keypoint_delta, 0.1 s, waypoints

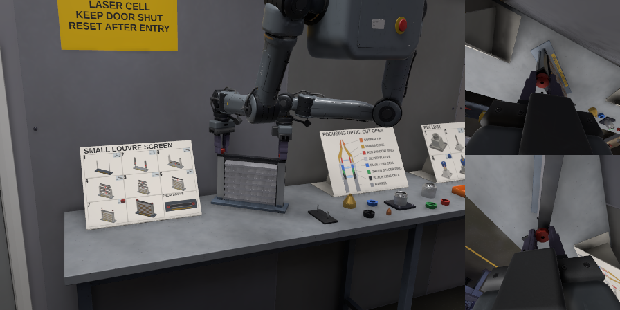R 204 417 1554, 0 100 0, -2 0 100, 26. L -36 418 1625, 0 100 0, 82 0 58, 26. Base. Camera 643, 1 26 97, 100 -2 0

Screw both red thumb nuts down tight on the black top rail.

R499500500478499521523499480 L499499501496500468504500528 B500500500
